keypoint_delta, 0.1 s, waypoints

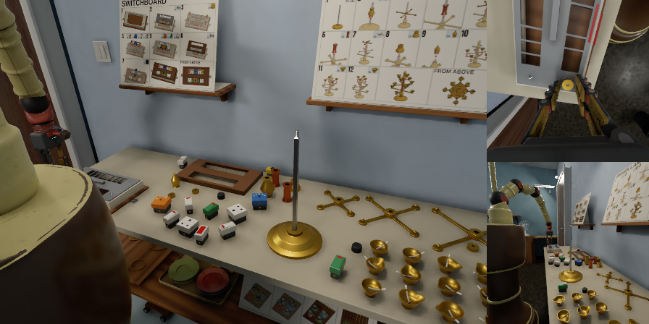R -687 530 1018, 0 100 -1, -25 0 -97, 34. Base. Camera 593, -2 45 89, 100 5 0

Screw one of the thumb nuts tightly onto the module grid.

R501500501458499494538499505 B501501500
